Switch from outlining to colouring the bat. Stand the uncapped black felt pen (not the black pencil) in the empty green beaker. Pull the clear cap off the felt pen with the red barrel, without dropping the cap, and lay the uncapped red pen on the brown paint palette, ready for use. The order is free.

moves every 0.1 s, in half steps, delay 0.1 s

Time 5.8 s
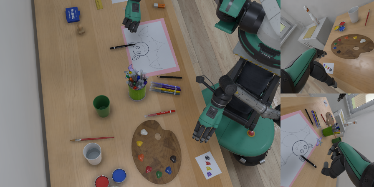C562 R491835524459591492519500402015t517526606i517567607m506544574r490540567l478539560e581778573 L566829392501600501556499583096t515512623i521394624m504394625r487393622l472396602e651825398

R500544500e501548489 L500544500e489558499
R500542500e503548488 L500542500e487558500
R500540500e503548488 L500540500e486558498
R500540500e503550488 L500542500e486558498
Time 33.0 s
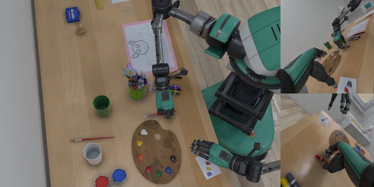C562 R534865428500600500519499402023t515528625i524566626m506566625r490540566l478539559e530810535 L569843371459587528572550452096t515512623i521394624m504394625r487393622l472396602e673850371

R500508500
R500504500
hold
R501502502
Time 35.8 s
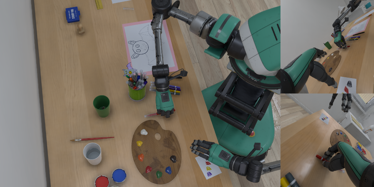C562 R534866428500600499519499402005t515534625i524554626m506554626r490540566l478539559e530810535 L569843371459587528572550452096t515512623i521394624m504394625r487393622l472396602e673850371

Rm500498498l501500497
Rt501510497r500500497
Rr500501498
hold
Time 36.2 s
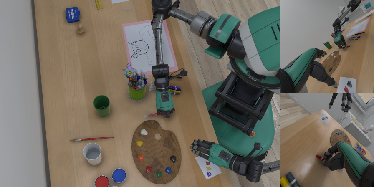C562 R534866428500600499519499402004t515535625i524554627m506554624r490541562l479540556e530810535 L569843371459587528572550452096t515512623i521394624m504394625r487393622l472396602e673850371

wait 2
Li501500500r500505501
Lm501500500r500528499l501515506
Li502500500m502500500r501560478l505546502
Lr502559452l507563478
Lr504535447l506548454
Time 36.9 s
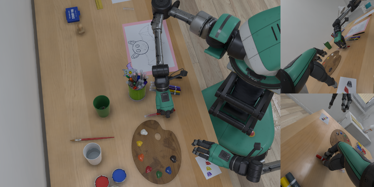C562 R534866428500600499519499402004t515535625i524554627m506554624r490541562l479540556e530810535 L569843371459587528572550452096t515512623i523395624m505394625r486440612l474428609e673850371

Ll504519457
Lr500500488l500501478
Lr500500497l501500496
R500500500 Lt500499500i501502501m500501500l500500497
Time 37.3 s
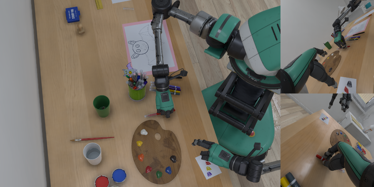C562 R534866428500600499519499402004t515535625i524554627m506554624r490541562l479540556e530810535 L569843371459587528572550452096t515512623i523394624m506394625r490460567l478461562e673850371

L498500501t500493502i500505502m500503501r500500498l501500497
R500496500 L495500504501500502500t500497501i500504501m500504500r500499500l500499498
R500492500i498493497m500499500 L492498506502500503500t500493502i500505501m500505500r500499500l500499499
R500488500 L489498509504500505500t500499500i500499499m500500499r500500501
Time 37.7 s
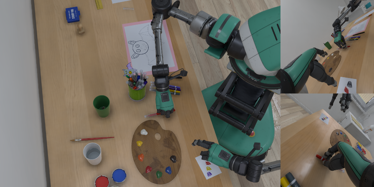C562 R534866428500600500519500402002t515537624i524553626m506554624r490541562l479540556e530810535 L568843371458586528572551452095t515508624i523399626m506397626r490460566l479461560e673851372

R500484500 L486498511504500505500t500498500i500501500m500503500
R500482500m500498499 L483500514505500506500t500491502i500504501m500505501r500500499
R502480499t501505498r500500499l500501499 L481500515505500509500t500500499i500501500m500501500r500500499l500500501
R504478499500498500500t501506498i499496499m500498499r500501498 L478500515505500509500t500497500i500504500m500504500r499500500
